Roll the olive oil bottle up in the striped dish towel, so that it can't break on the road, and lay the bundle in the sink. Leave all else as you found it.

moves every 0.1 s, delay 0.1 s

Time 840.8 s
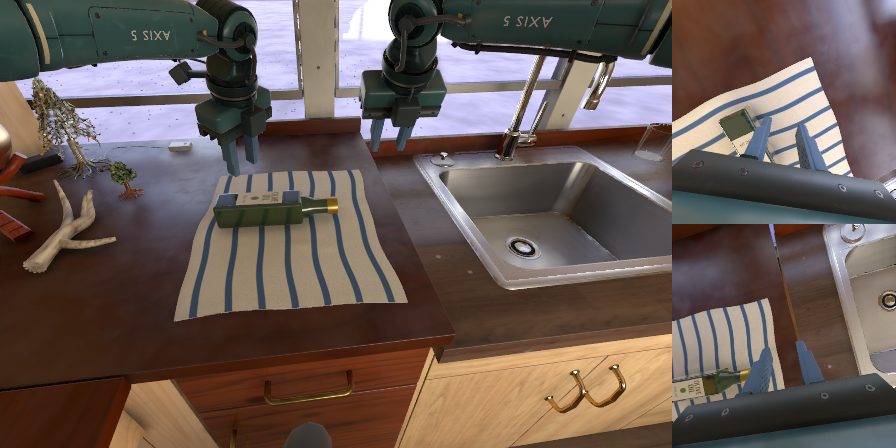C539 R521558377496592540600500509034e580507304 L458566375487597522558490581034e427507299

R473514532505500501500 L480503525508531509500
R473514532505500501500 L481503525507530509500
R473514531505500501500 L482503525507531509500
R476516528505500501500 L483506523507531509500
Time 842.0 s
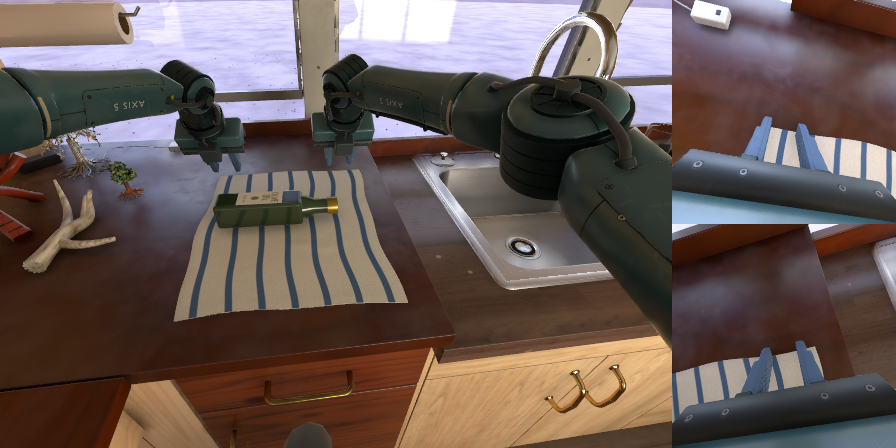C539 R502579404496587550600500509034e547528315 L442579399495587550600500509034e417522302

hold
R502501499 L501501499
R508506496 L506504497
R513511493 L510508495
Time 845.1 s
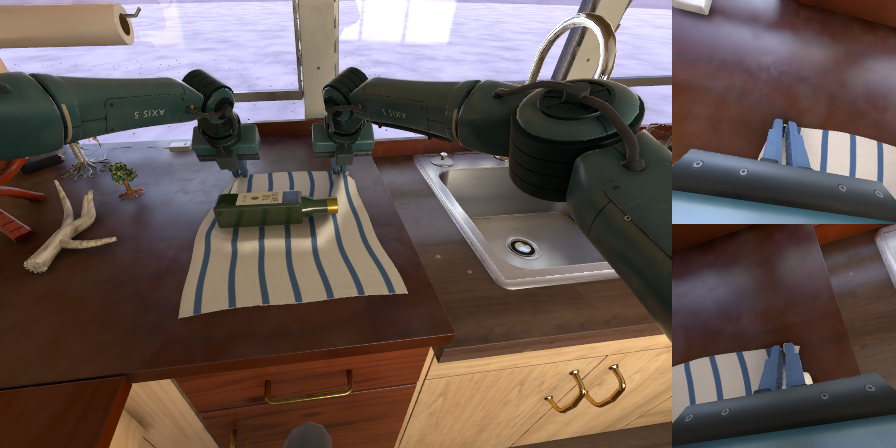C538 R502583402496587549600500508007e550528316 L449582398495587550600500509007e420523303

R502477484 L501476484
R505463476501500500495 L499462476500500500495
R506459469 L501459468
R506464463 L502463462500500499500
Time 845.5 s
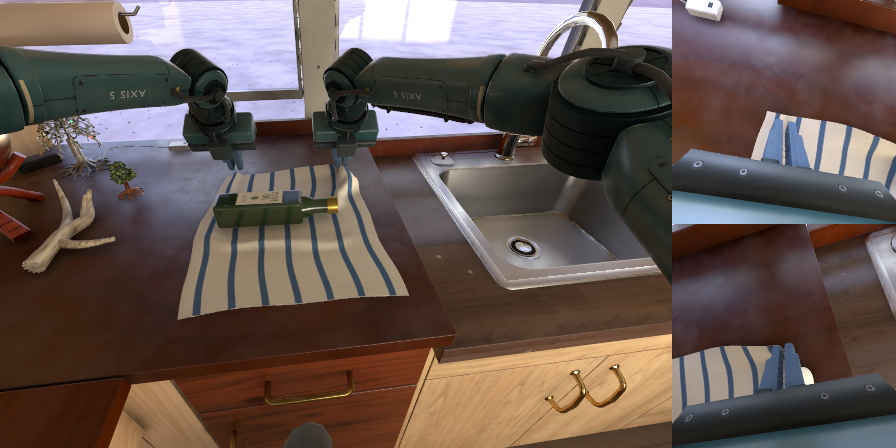C539 R503574395496587549600500509004e557520314 L449573391495587549600501509003e415515299

R504475467 L503474467
R501489483 L502488483
hold
L500502501
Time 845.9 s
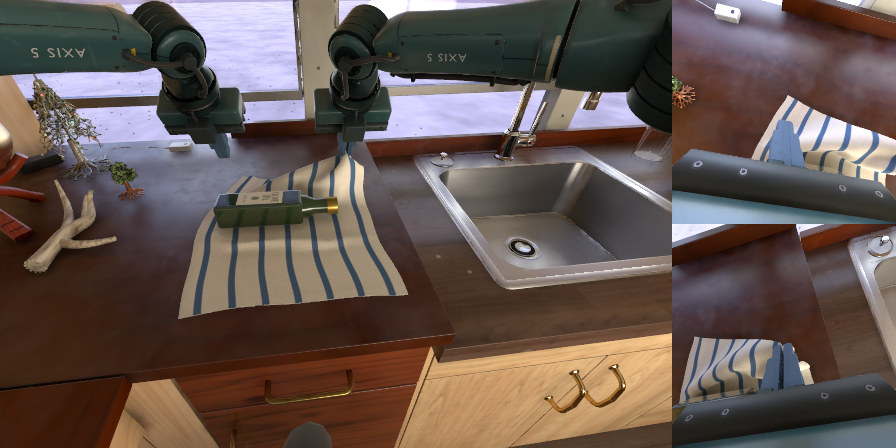C538 R505563383496587550600500509003e566510310 L450561379496587550600500509000e407506292

R500500500
hold
hold
hold
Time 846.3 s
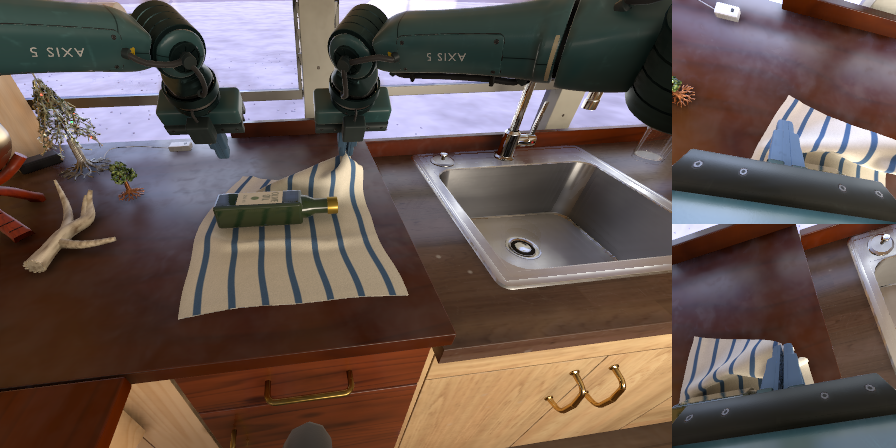C539 R505563383496587549600500509003e566511310 L450561379496587549600500509000e407506291

L500500500
hold
L501500501500501500534
L504506508500505500500
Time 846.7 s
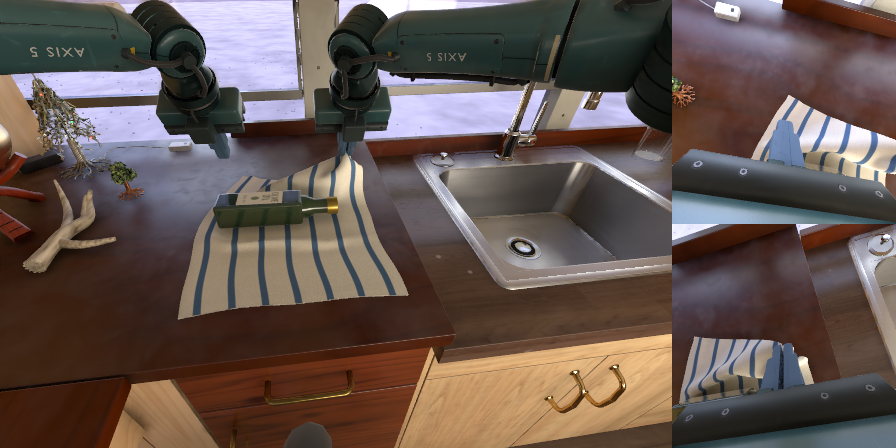C539 R505563383496587549600500509003e566511310 L450561379496587549600500508000e407506291

L507512517500511500500
L510519525500516500500
L512523528501519500500
L510524524501515500500
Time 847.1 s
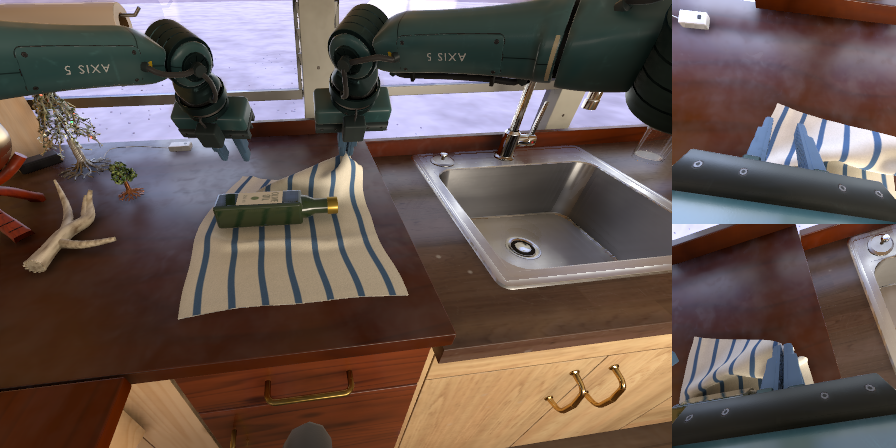C539 R505563383496587549600500508003e566511310 L454567387505587549599500490034e410512295

L506523518501509500500
L503521512500504500500
L501519507
L500513504
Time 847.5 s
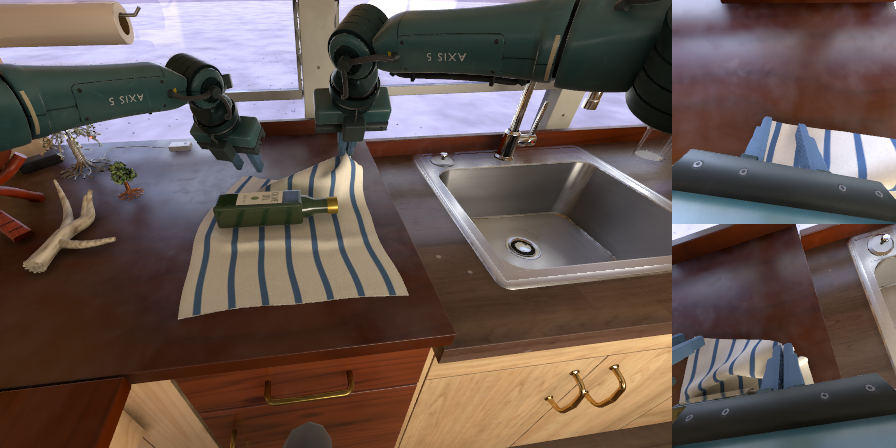C539 R505563383496587549600500508003e566511310 L456577394511587548597500478034e415522301

hold
hold
hold
L501502499
L502506497
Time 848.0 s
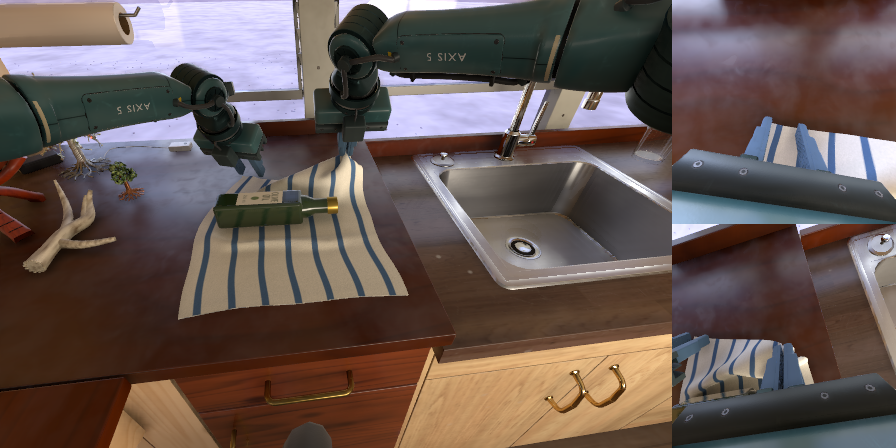C539 R505563383496587549600500509003e566511310 L456579395511587548598500478034e415524302

L502509496
L501510498
L500509500
L500508500
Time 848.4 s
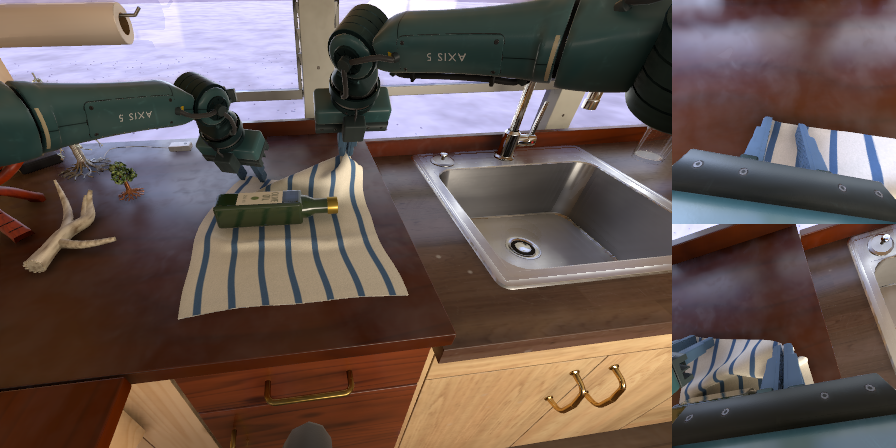C539 R505563383496587549600500509003e566511310 L457582394511587549598500478034e415524302

hold
hold
L500508500499500501492
L501508500
L503507499498501501490
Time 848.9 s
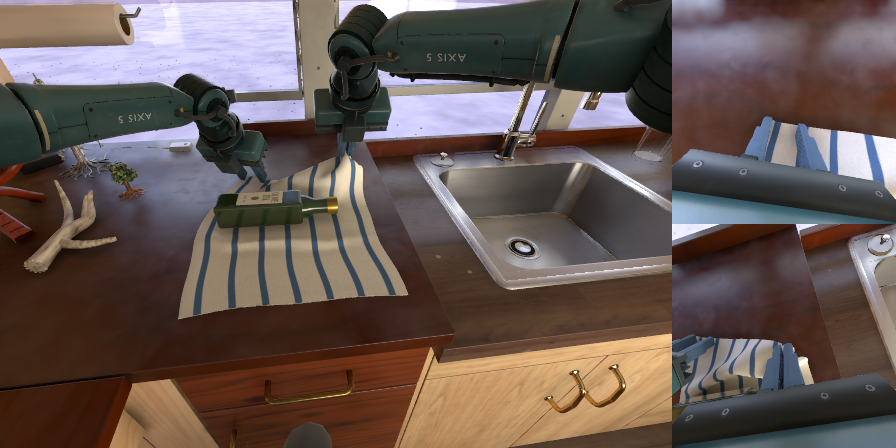C538 R505563383496587549600500509003e566511310 L457582394511586549598500478031e414524302

L503506499
L504506499499500501490
L505505498499500501490
L504505498499500500495
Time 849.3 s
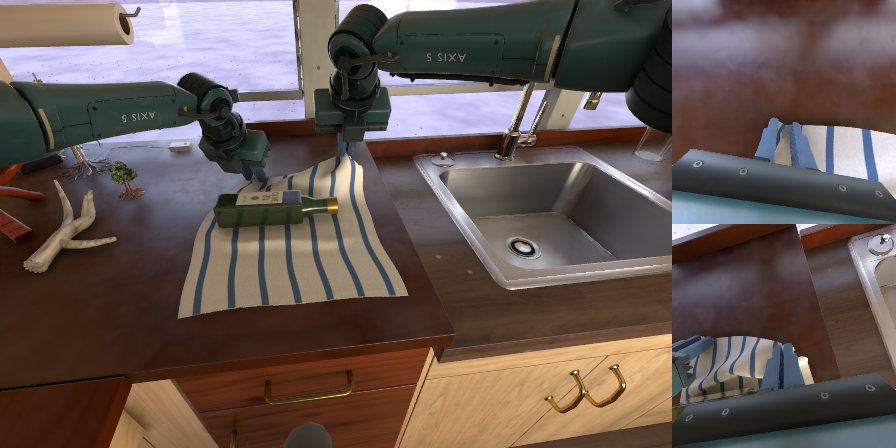C539 R505563383496587549600500508003e566511310 L459582394511586549597500477013e415524302

L505505499499500500500
L504505499499500500495
L504505499
L503505499
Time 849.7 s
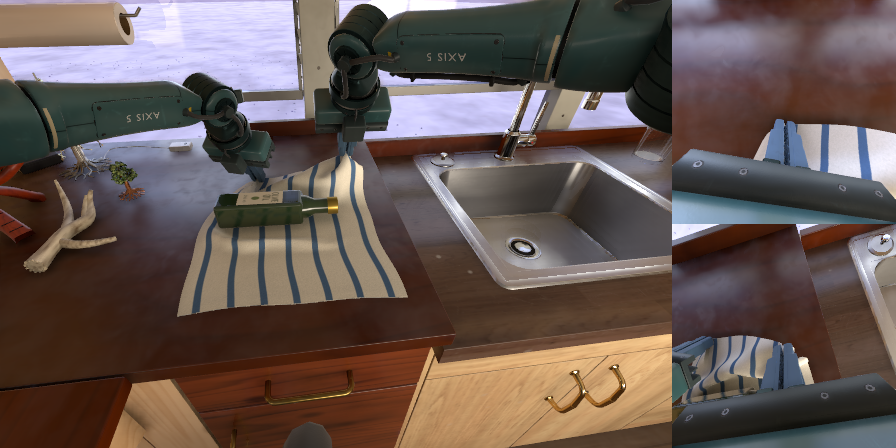C539 R505563383496587549600500508003e566511310 L460582393511587549597500478003e416524302

hold
hold
L502504500
hold
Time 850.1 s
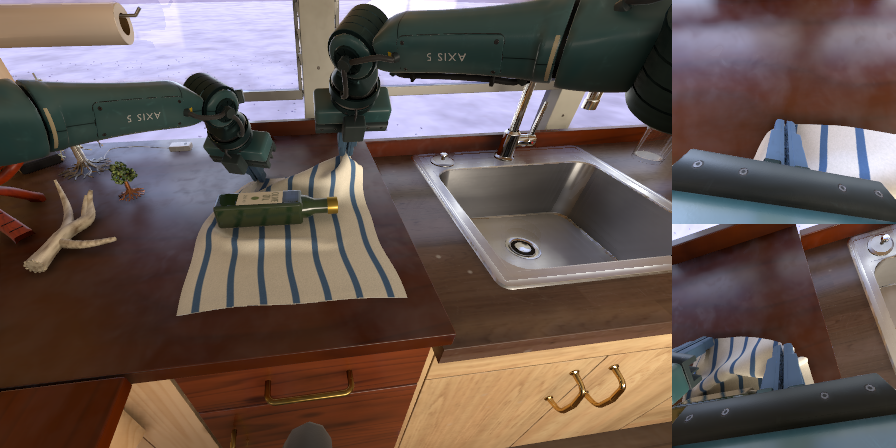C539 R505563383496587549600500509003e566511310 L460582393511587549597500478002e416524302

hold
L500497498499498500500
R499499500 L498488495499496500500
R498498499501500500500 L494476490500493500500
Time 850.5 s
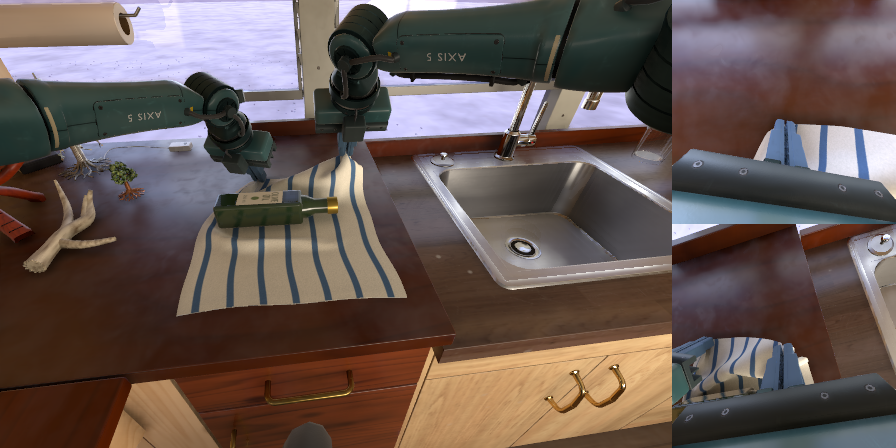C539 R505563383496587549600500509003e566511310 L461581392511587548598500479002e416523302

R496496497 L490468482500492500500
R494492492 L489463475500491500500
R493487487 L490464470500491500500
R494486481 L492469463500491500500
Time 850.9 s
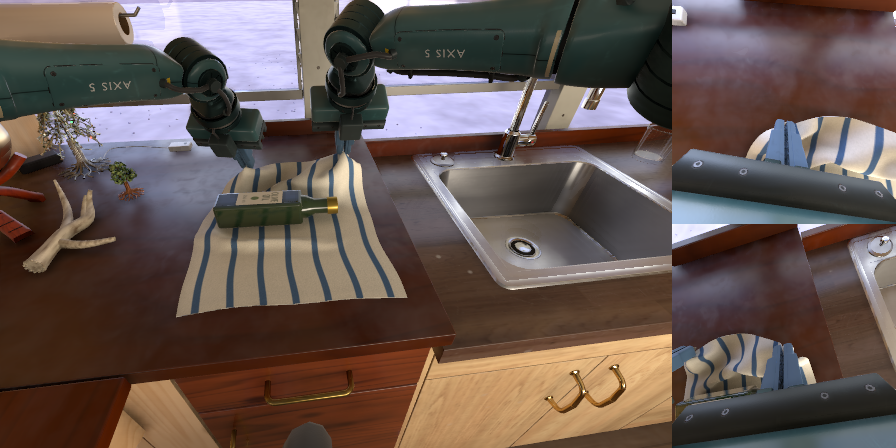C539 R503561381496586550600500508003e565509309 L457569385505587549599500490002e411514296

R496488474 L494477459500491500500e483474476
R497494466 L496487456499491500500
R499501460 L499497454499491500500
R502510458 L502508456499494500500
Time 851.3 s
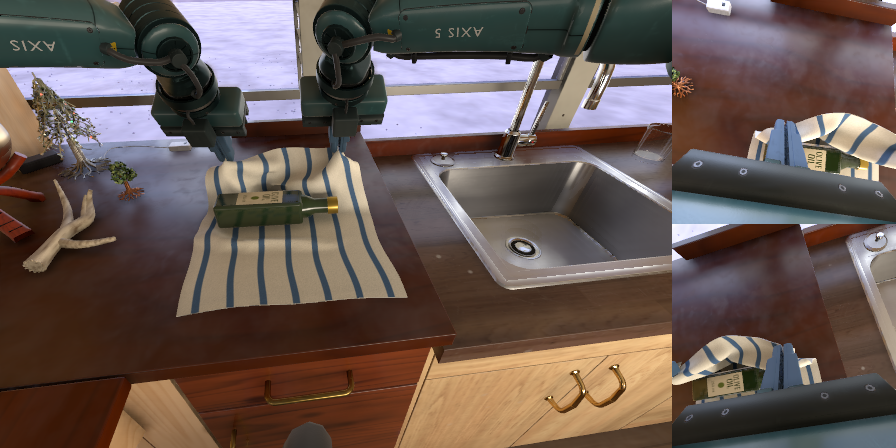C539 R501556370496586550600500508003e568504306 L454558368498587550600500503002e403503286

R504519460 L503517460
R504529468e509500498 L503523468
R502534476e502504502 L502526476
R501534486e500508505 L501526486
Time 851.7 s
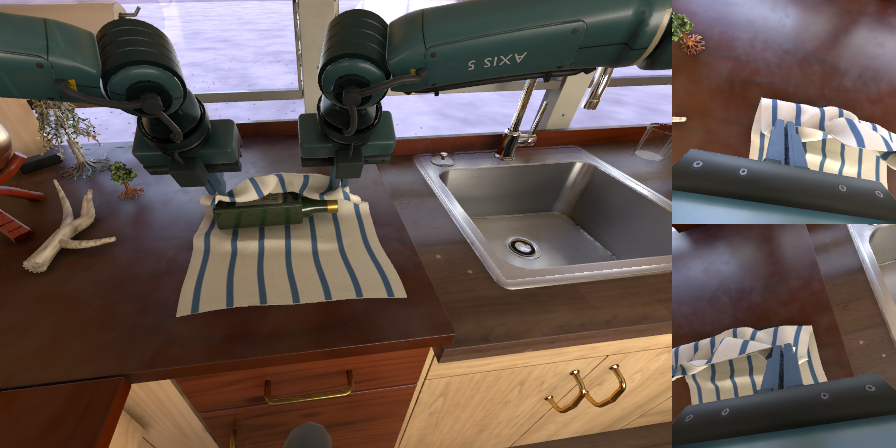C539 R502564353496586551600500508003e574502304 L455564350495587550600500509002e397501281

R501531495499499500500e498511506 L501524494
R500524501 L500517500
R500517503499500500521 L500512501500500500522
R499508503 L499509501e502501503
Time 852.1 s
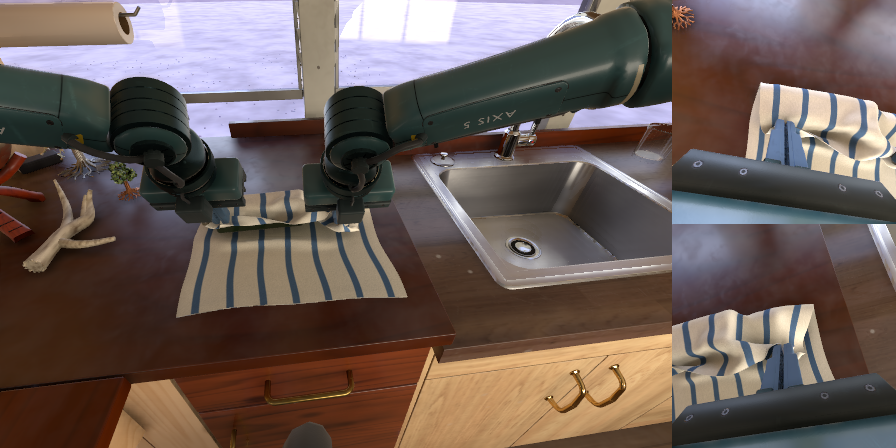C539 R502577350496587550600500509003e573506306 L455573347495587550600500509002e396503282

R499504502 L499507501e502499502
hold
hold
hold
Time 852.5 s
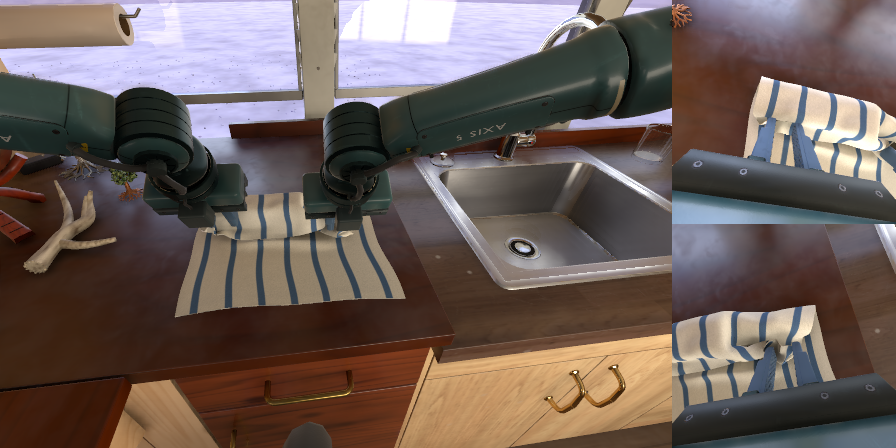C539 R502579351496587550600500509024e573507307 L455575347496586550600500509024e397503282

hold
R500500501
hold
R500500502
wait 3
R500487495500500500507 L497499497499500500506
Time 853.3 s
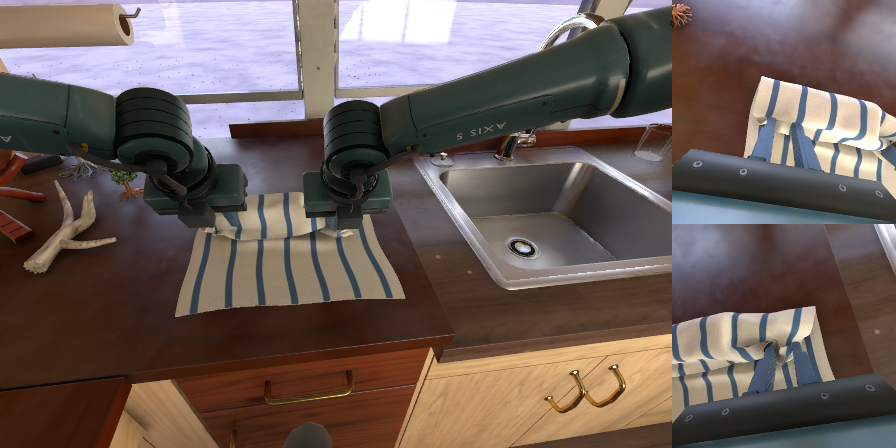C539 R502579351496587550600500509024e573507307 L455575347496586550600500509024e397503282

R499473491500501500540 L495493492
R495466491499503501540 L494484487
R491467493497507503540 L493479483499500500530
R488477498492516506540 L488479481498499500500
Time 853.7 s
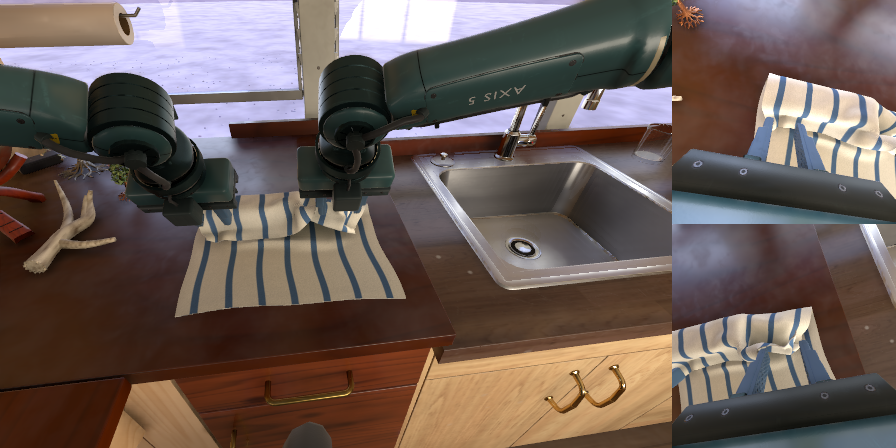C539 R501568348496587549600502505047e574503304 L453570342495587550600500509034e394502279

R487490503488525509537 L483482481497498499500
R484498506487529510500 L478486482495497499500
R483501507487528510500 L476490483494496499500
R481502508487528511500e477507506 L474492484494496499500e484504478
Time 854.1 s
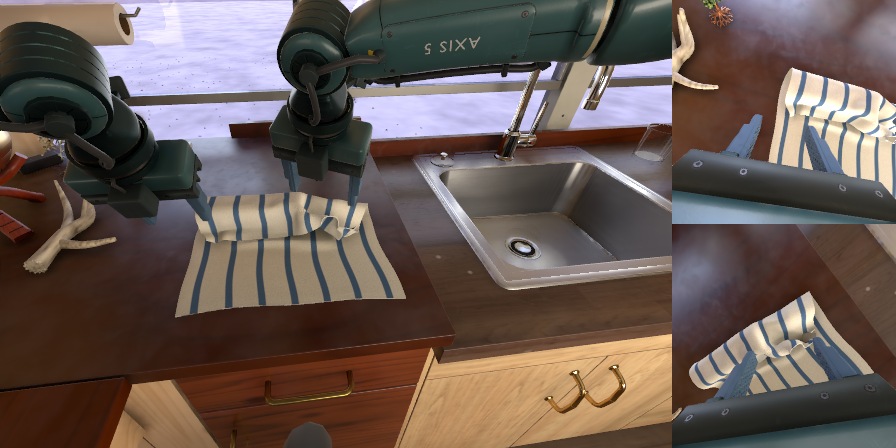C539 R494563349499594534594512467083e566502306 L445563334495589545599500512060e387501269

R480503509488529511500 L473493484494496499500
R479502509488529511500 L473493484494496499500
R479502510487528511500 L473493484494496500500
R479502510487528511500 L473493484494496500500
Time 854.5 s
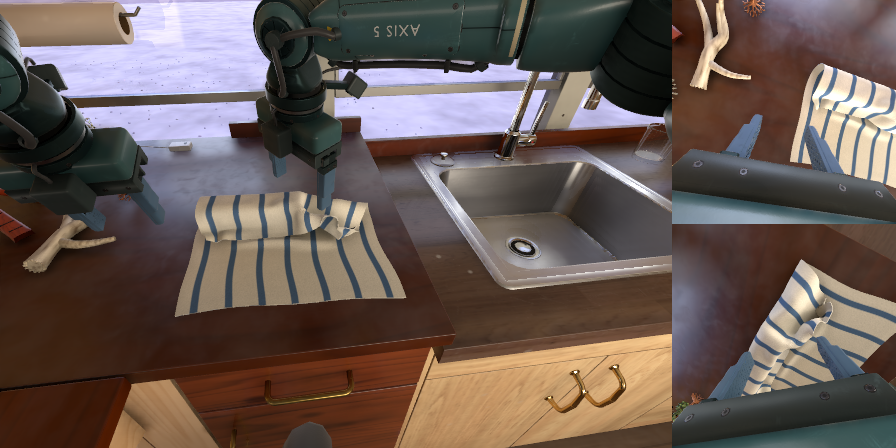C539 R485564353494599516567516428088e556506309 L433559327494593536598499518060e379504260

R478502510488528511500 L474493484494496499500
R478502510488528511500 L475493485494496499500e487516485
R479502510488527510500 L476494486495497499500
R483501509490522508500 L482496490496498500500
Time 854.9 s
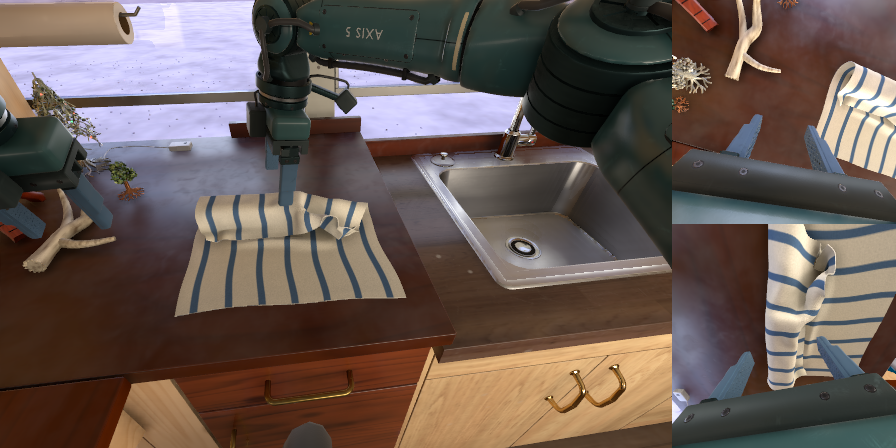C539 R476565357482598502528507404088e546513311 L422556320493596528597500524060e373510252

R487500506493515506500 L488496493497498500500
R494500503497508504500 L494498496
hold
hold
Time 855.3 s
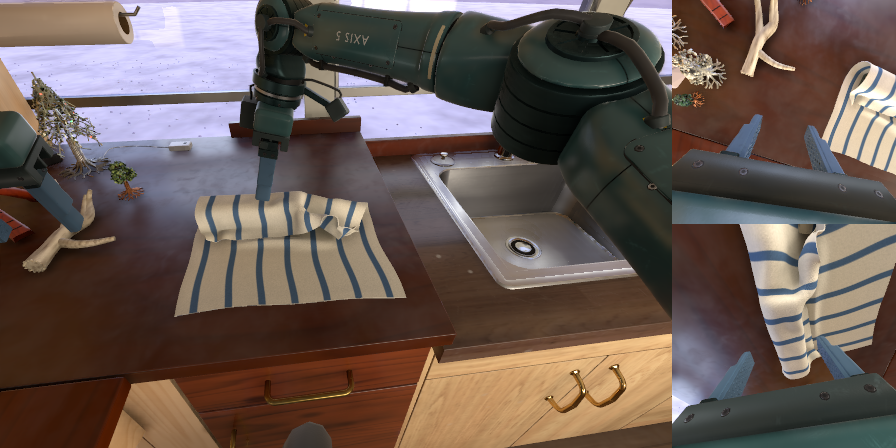C539 R471565359474597497508499400088e541517312 L417554317493597525597500526060e371513248

hold
R500500500
hold
R500500499
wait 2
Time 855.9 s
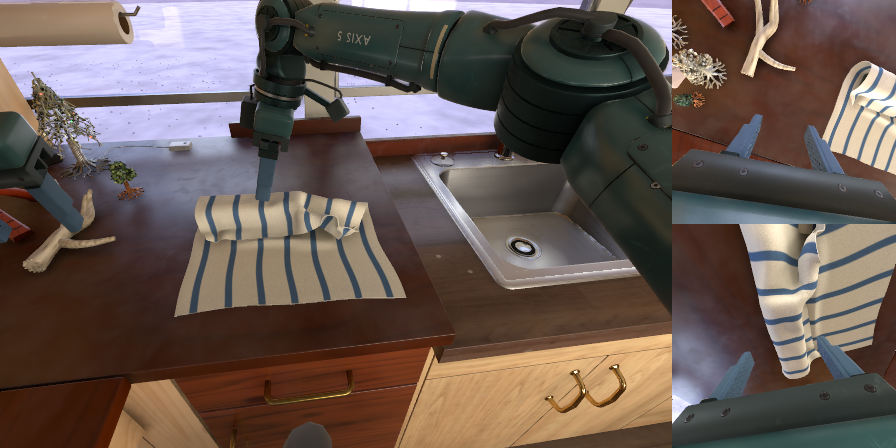C539 R471565359474597498509500400088e542517312 L417555317493597525597500526060e371513248

hold
R500516498500500500497
R500530497
R500528498500500500460
R500517499500500500460
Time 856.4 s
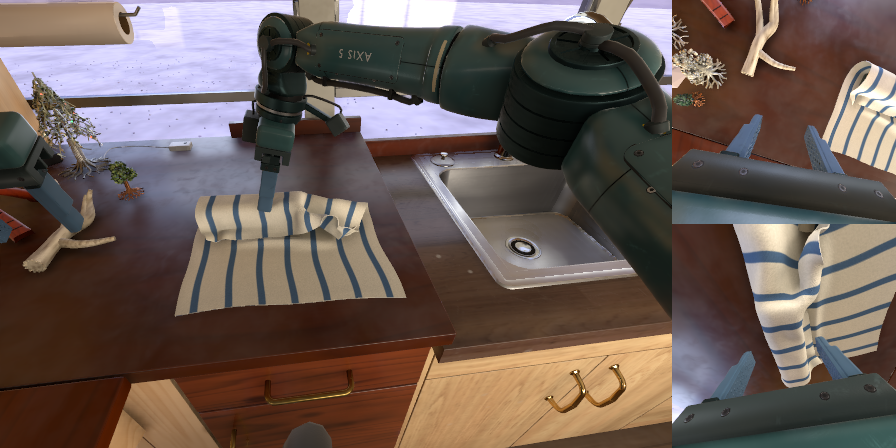C539 R471571358474597498509500400085e544519313 L417555317493597525597500526060e371513248

R500508500500500500460
R500502500500500500460
R500500500500500500460
R501500500500500500490
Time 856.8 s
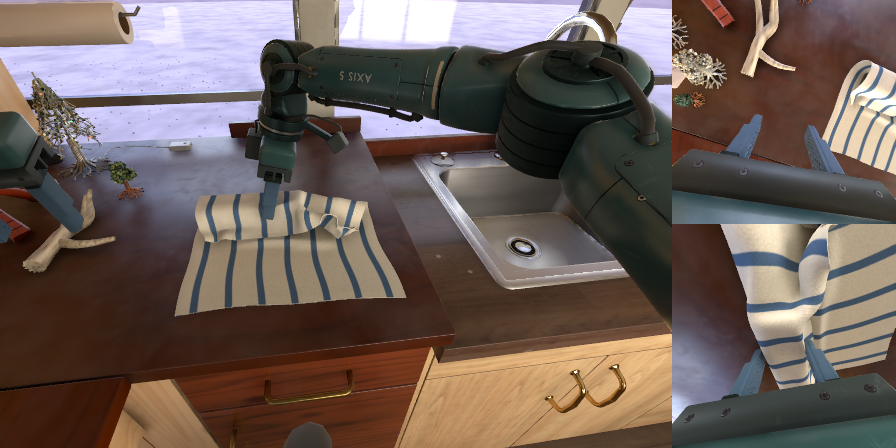C539 R471576358474597498509500400051e544521313 L417555317493597525597500526060e371513248

R500500501500500500490
R500500501500500500490
hold
hold
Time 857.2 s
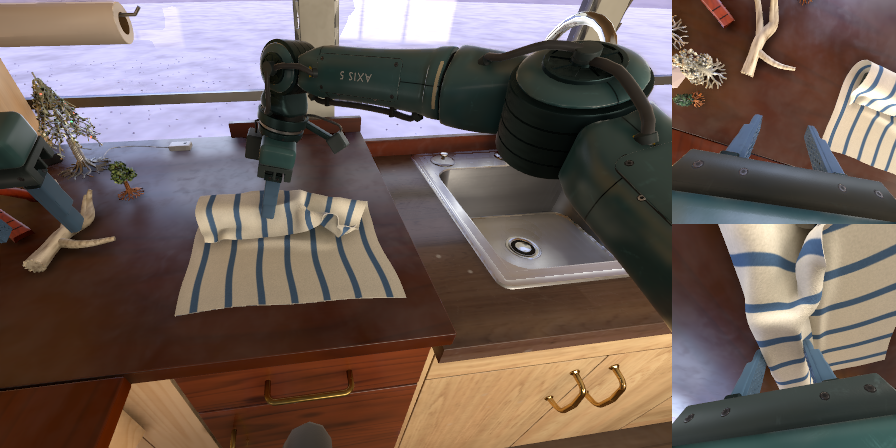C539 R472576358474597497509500400050e544521313 L417555317493597525597500526060e371513248

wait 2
R500499498508500500500
R501497496516500501500e522478496
R501496493524500502500e527468491
R501496490529500503500
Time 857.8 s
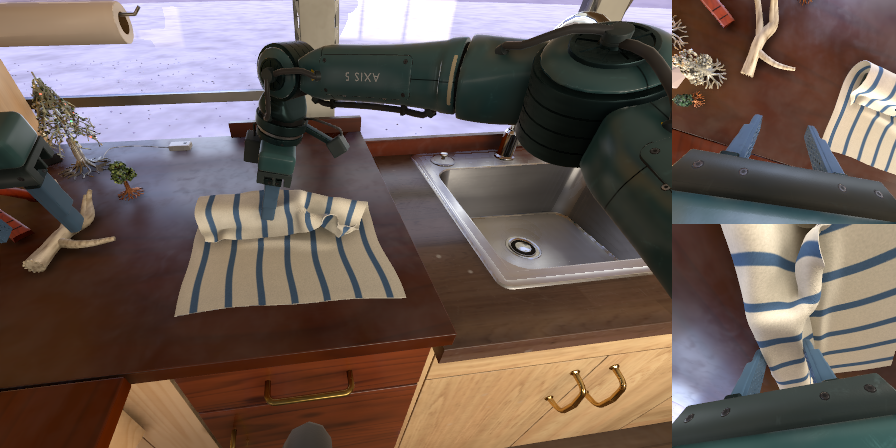C539 R472575357474596509509512401050e549517312 L417555317493597525597500526060e371513248

R501497489529499503500
R501499488528499503500
R502500489527500503500
R502502489527500502500
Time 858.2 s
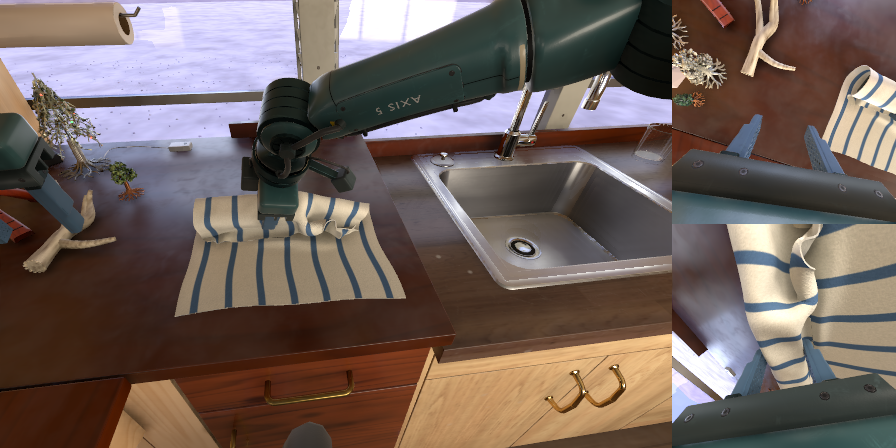C539 R472574354470581550507554416050e554501306 L417555317493597525597500526060e371513248

R501504490526500502500
R500504492524500503500
R500504494519500502500
R500504496513500502510
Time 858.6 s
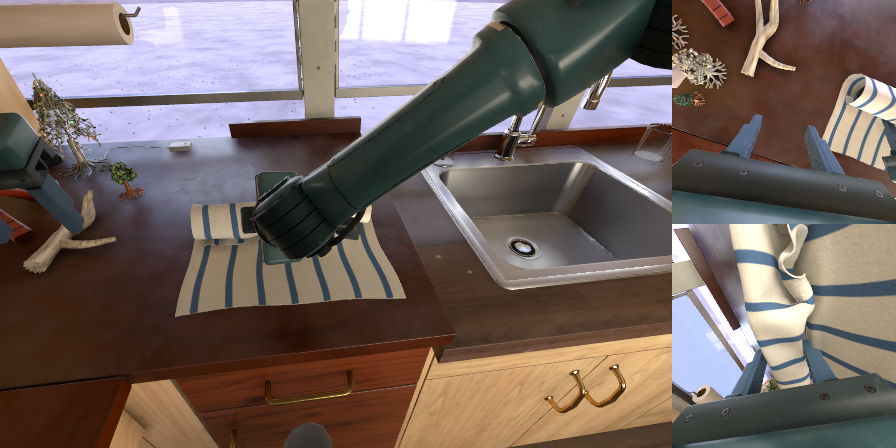C539 R473575349467554578505583445050e549498304 L417555317493597525597500526060e371513249

R499503499505500501509
hold
hold
R500501499499500500510
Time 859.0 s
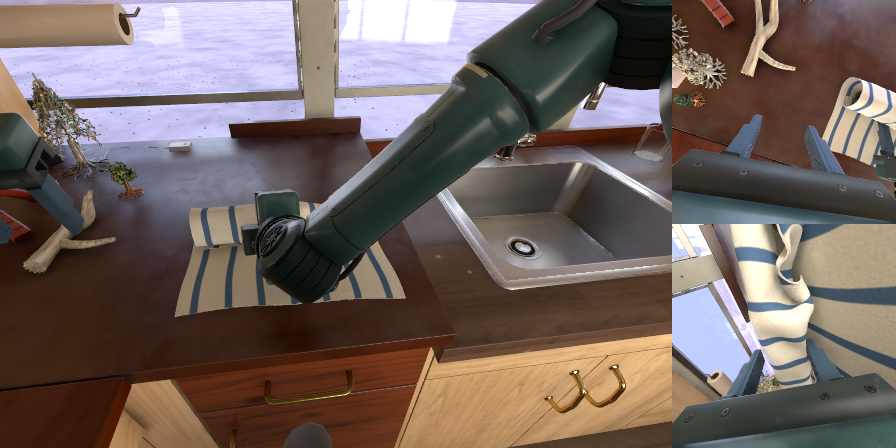C539 R473575348466543584504589455058e546501305 L417555317493597525597500526060e371513249

R500497494
R501493488497501499521
R502491483490501498500
R502490487482501498511
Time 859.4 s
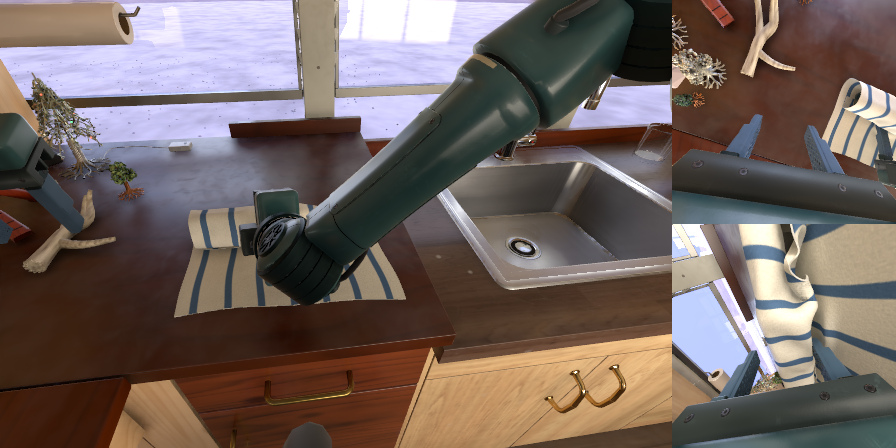C539 R473573345467545583504589454075e547499304 L417555317493597525597500526060e371513248

R501487498474501497500e526491495
R498487506468500497500e531511508
R497489509465500498500e527531520
R499493509464500497500e512536521
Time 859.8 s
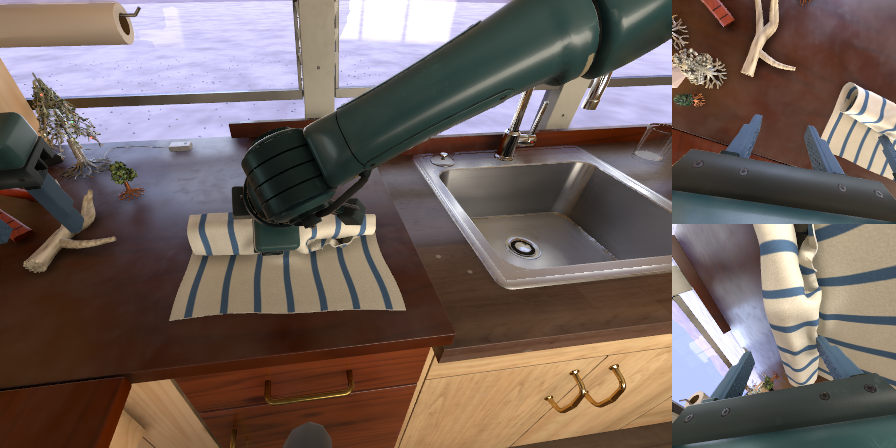C539 R473568343470573562507566425086e557496303 L417555317493597525597500526060e371513249

R500498506464500497500
R498501504466499497500
R498502503472499498500
R499502502481500499500
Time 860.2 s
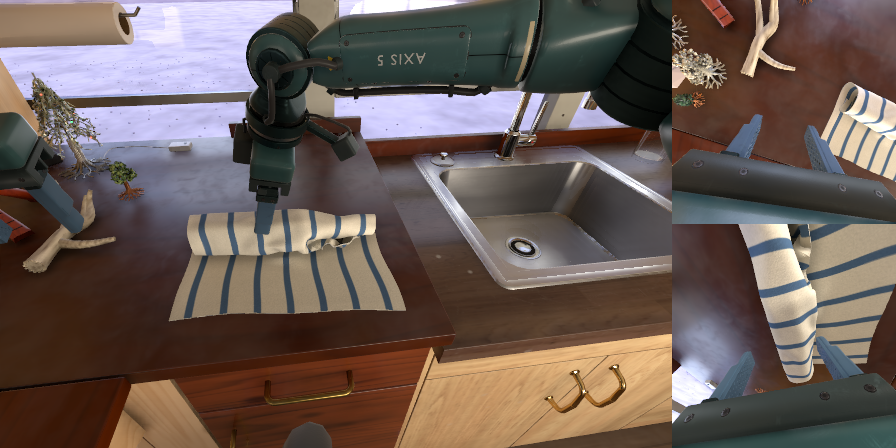C539 R473567346473595515509517402086e557511311 L417555317493597525597500526060e371513248

R500501501491500499500
hold
hold
hold
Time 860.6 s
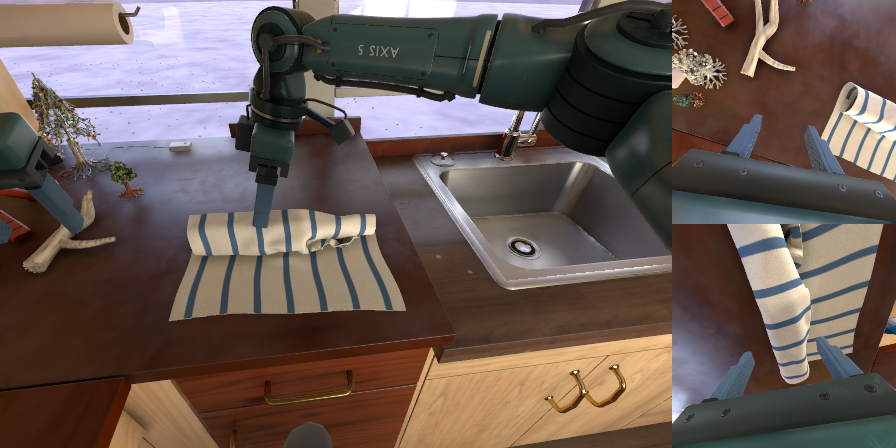C539 R473567346474597497509499400086e552516312 L417555317493597525597500526060e371513248

hold
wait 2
R501500501
hold
hold
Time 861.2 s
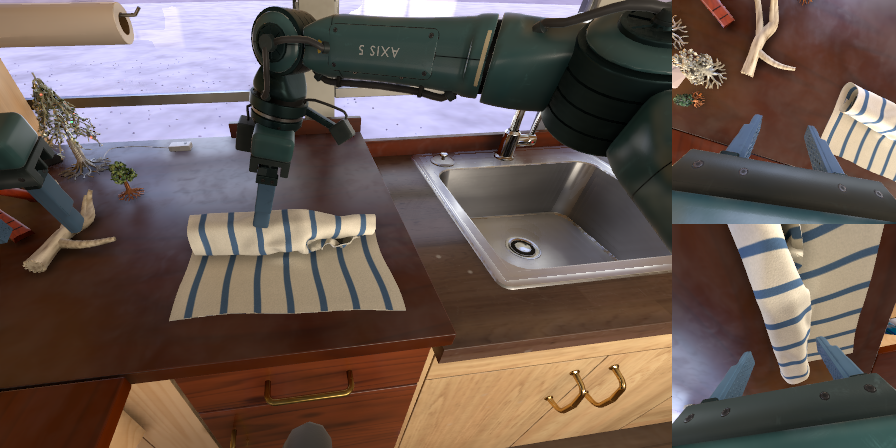C539 R473567347474597497509500400086e553516312 L417555317493597525597500526060e371513248

hold
R500512498
R500522496500500500460
R500521498500500500460
R500516500500500500460
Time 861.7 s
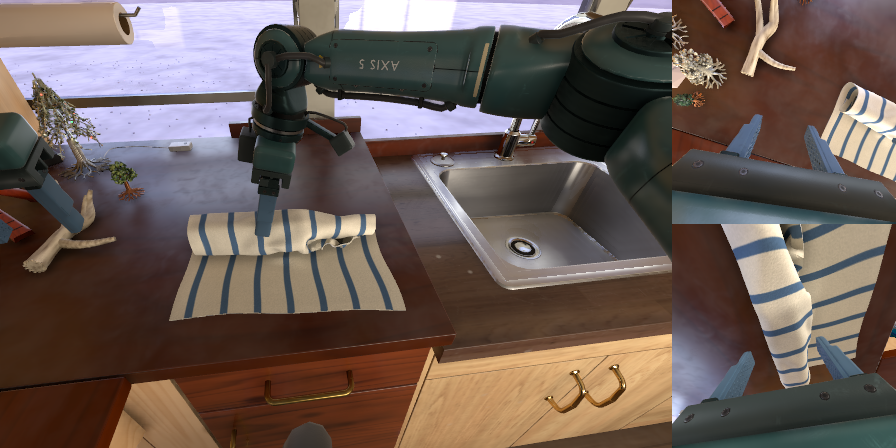C539 R473572346474597497509500400085e553517313 L417555317493597525597500526060e371513248

R500509500500500500460
R500503500500500500460
R500500500500500500460
R500500500500500500490
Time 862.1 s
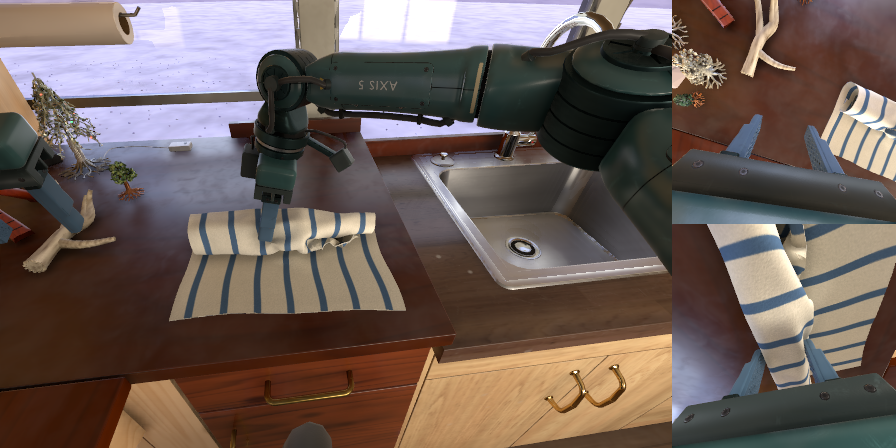C539 R473576346474597497509500400051e553519314 L417555317493597525597500526060e371513248

R500500501500500500490
R500500501500500500490
R500501500501500500490
hold
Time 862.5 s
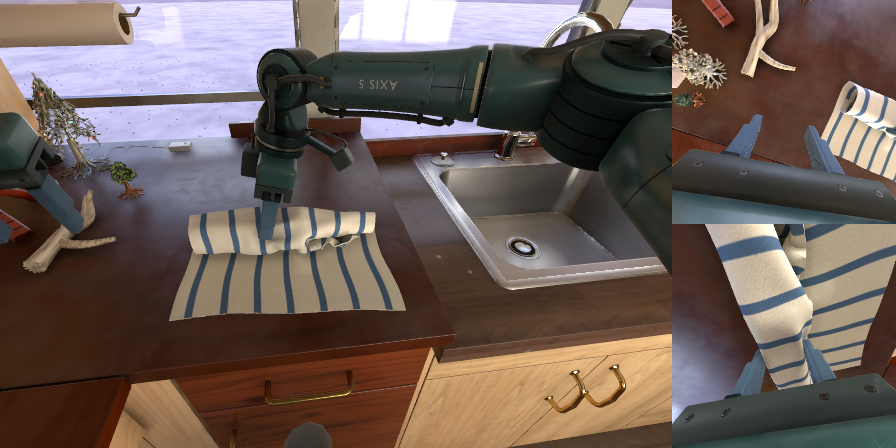C539 R473576346474597497509499400050e553520314 L417555317493597525597500526060e371513248

hold
hold
hold
R500499498507500500500
R501498496516500501500
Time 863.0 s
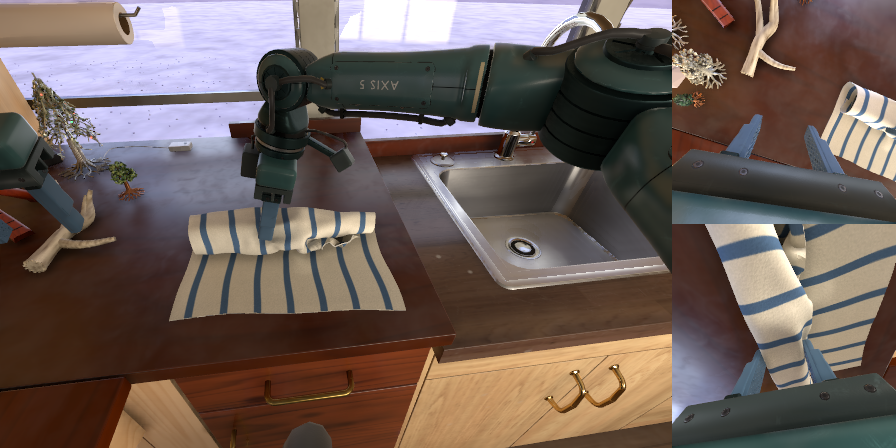C539 R473576346474597498509500400050e554519314 L417555317493597525597500526060e371513248

R501496493526500502500
R502495490533500503500
R502497487535500503500e501459481
R502499486534499503500e489463481
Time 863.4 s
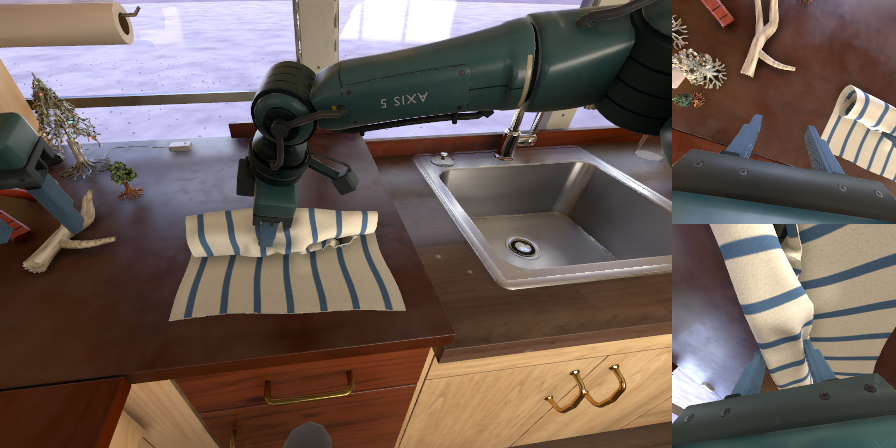C539 R473575343472590533508536407050e560508309 L417555317493597525597500526060e371513248

R502502487533499503500
R502504489533500503500
R500505491527500503500
R499505494519500502510
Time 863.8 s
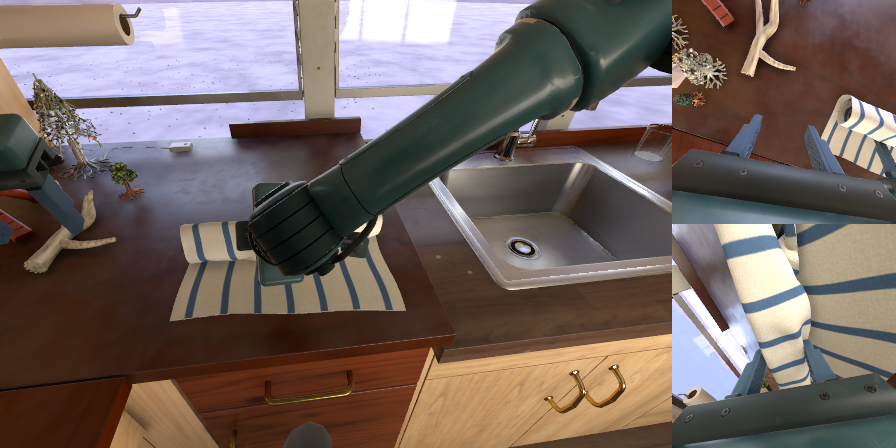C539 R474575337468559574506579439050e552499305 L417555317493597525597500526060e371513249

R499504497510500501509
hold
hold
R500503501499500500510
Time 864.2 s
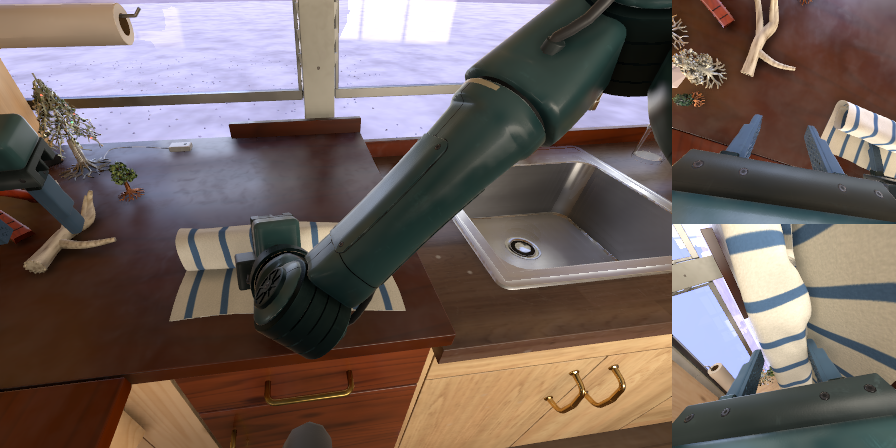C539 R474575335466543584504589456058e546502306 L417555317493597525597500526060e371513249

R500500497
R501497491498501499519e498494495
R501495486494501498500e503489493
R502493481487500498512e513486493
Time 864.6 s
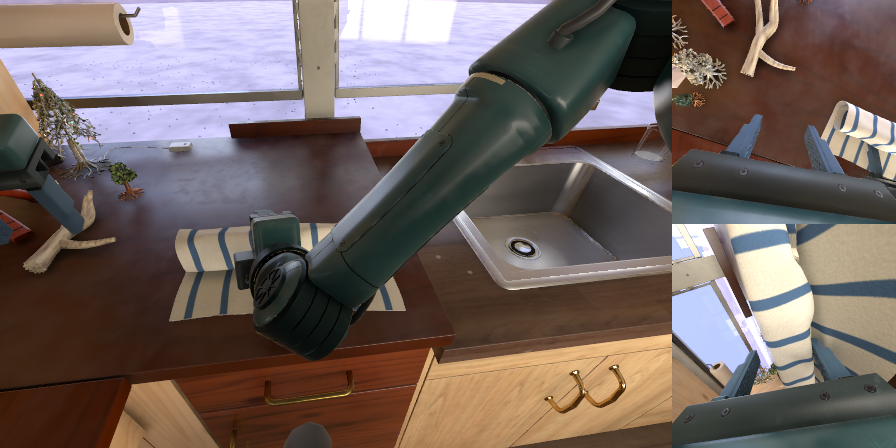C539 R474573334466543584504590456074e546500304 L417555317493597525597500526060e371513248

R502490490478501498500
R501487502470501497500
R499488508466501497500
R497489508464500497500
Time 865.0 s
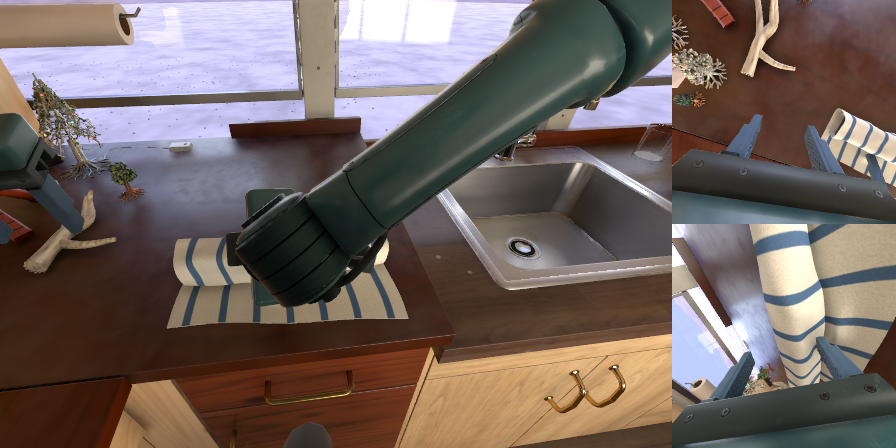C539 R475570330469567567507572431086e556495302 L417555317493597525597500526060e371513249

R497494507463500497500
R498498506464500497500
R499502504469499498500
R499503502475499498500
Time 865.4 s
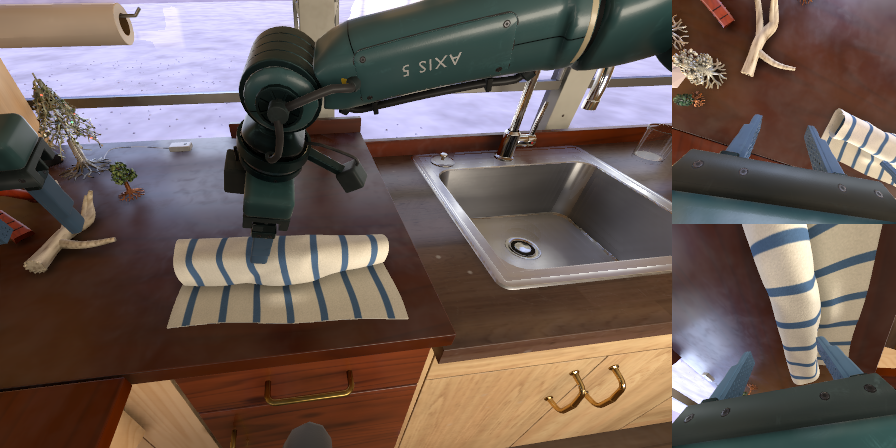C539 R474567333473594522508525403086e561502306 L417555317493597525597500526060e371513248

R500502501484500499500
hold
hold
R501505494
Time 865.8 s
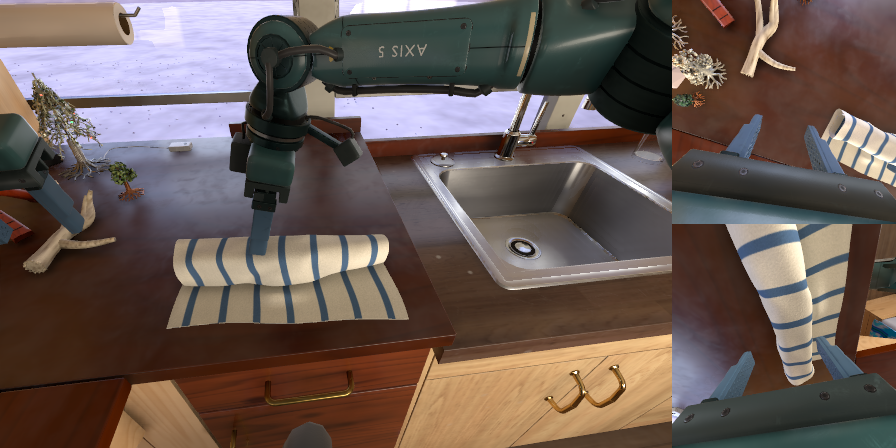C539 R474567334474596497509499400086e559510310 L417555317493597525597500526060e371513248

R501510489
R501513492
R500514497500500499460
R500515499500500499460
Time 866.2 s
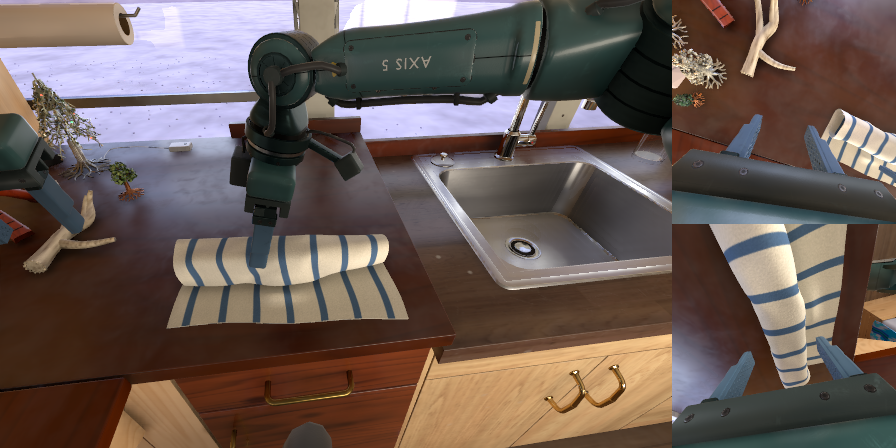C539 R474571331474596498509500400086e560511311 L417555317493597525597500526060e371513248

R500514500500500500460
R500508500500500500460
R500503500500500500460
R500501500500500500460
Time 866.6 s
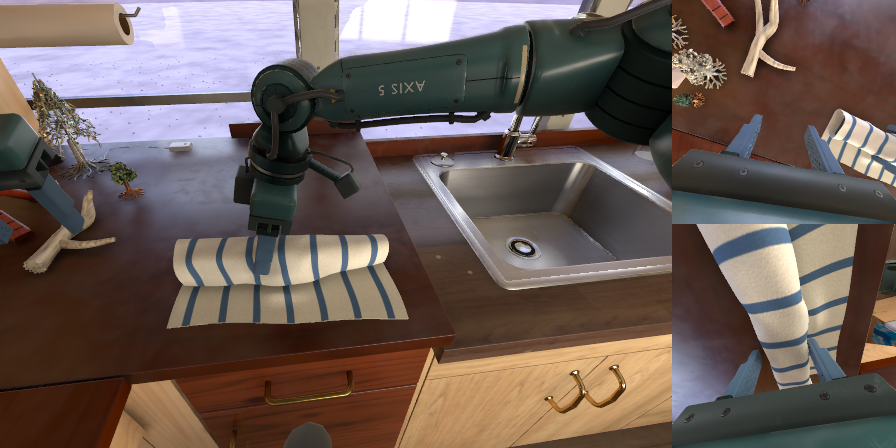C539 R474576330474597498509500400059e559513311 L417555317493597525597500526060e371513248

R500501501500500500490
R500501501500500500490
R500501500500500500490
hold
hold
